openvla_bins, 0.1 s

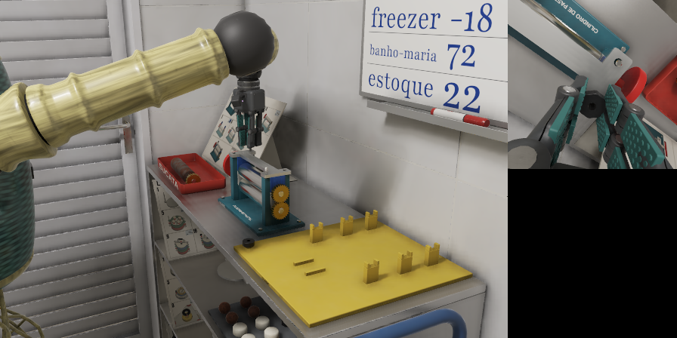R -11 -84 1457, 2 96 30, -71 -19 68, 23. Base. Camera 546, -2 -95 -30

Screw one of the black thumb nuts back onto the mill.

128 130 128 128 128 128 31 128 128 128
